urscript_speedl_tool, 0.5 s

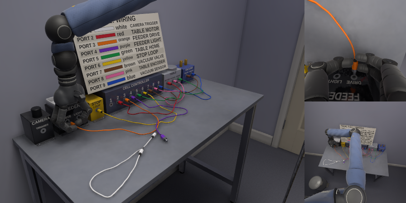R -292 466 787, 0 100 1, -68 0 -73, 5, tips 0 -16 157, 15 8 160, -15 15 159. Camera 505, 0 41 91, 100 0 0

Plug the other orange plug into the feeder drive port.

speedl(in_tool([-0.016, 0.000, 0.004, 0.01, 0.04, 0.04]), a=5)
rq_move(255)
set_thumb([0.000, 0.000, 0.000])
set_index([0.000, 0.000, 0.000])
set_middle([0.000, 0.000, 0.000])
